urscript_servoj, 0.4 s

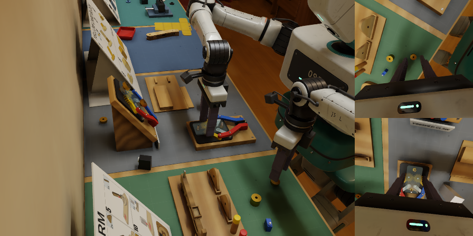R joints 105 39 -96 117 -78 88 -94, 382 -133 46, 0 0 -100, -15 -99 0, 60. L joints 118 36 -102 134 110 -79 31, 283 112 56, 1 0 -100, -89 -45 -1, 44. Torso joints 203. Base. Camera 780 531 700, -31 -71 -64, -93 37 5
servoj([1.8347, 0.6804, -1.6704, 2.0380, -1.3571, 1.5412, -1.6457]) # right
rq_move(136) # right
servoj([2.0665, 0.6299, -1.7715, 2.3452, 1.9236, -1.3722, 0.5363]) # left
rq_move(168) # left
set_torso([0.203])
set_base([0.000, 0.000, 0.0000])

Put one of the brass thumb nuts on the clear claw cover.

servoj([1.8851, 0.6756, -1.6206, 2.0105, -1.2867, 1.6017, -1.6568]) # right
set_base([0.000, 0.000, -0.0001])
